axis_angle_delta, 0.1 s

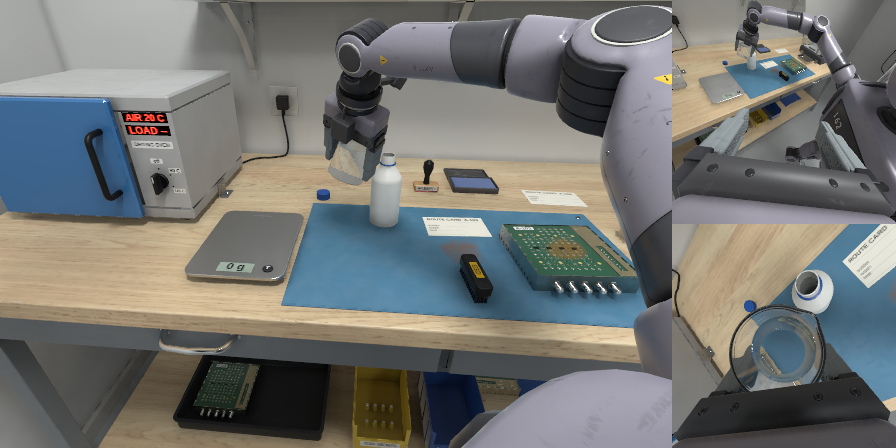R 586 -473 150, 35 -21 -91, -92 -27 -29, 73. L 343 106 351, -1 -89 -45, -100 0 4, 94. Camera 128 -58 383, 66 -55 -51, -64 -77 0

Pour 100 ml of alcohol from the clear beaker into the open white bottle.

right position: 1.8 -0.5 0.1; rotation: 0.75 -0.62 0.23 8.7; gripper: 6.3
left position: 0.0 0.0 0.0
